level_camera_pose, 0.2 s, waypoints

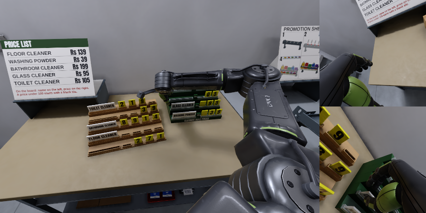R 38 421 544, 31 94 13, -22 -6 97, 17, tips 15 31 124, 24 63 126, 6 63 126, -10 41 65, -21 40 59. L -474 234 101, 0 100 0, 59 0 -81, 96, tips 15 12 123, 21 -106 124, 4 -106 125, -13 -107 122, -28 -104 102. Base. Head -36 40. Camera 570, 0 64 76, 100 0 0
R509605386531594513478494597017t500500500i500500500m500500500r500500500l500500500 L381559275500600500559500419096t500500500i500500500m500500500r500500500l500500500 B500500500 E500500

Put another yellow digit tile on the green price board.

R487610376531594513477494597018r500499501l500499501 E502500
